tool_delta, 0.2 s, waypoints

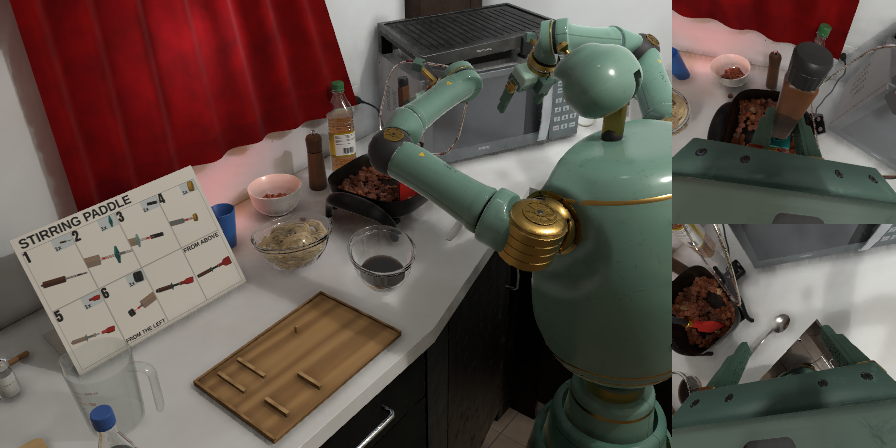R 405 607 1544, -21 87 45, 91 1 41, 98. L 120 611 1538, -56 55 62, 74 0 67, 26. Base. Camera 1801, -4 51 86, 100 8 0

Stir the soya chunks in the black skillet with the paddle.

R500500500 L500476498500500500474 B500500500
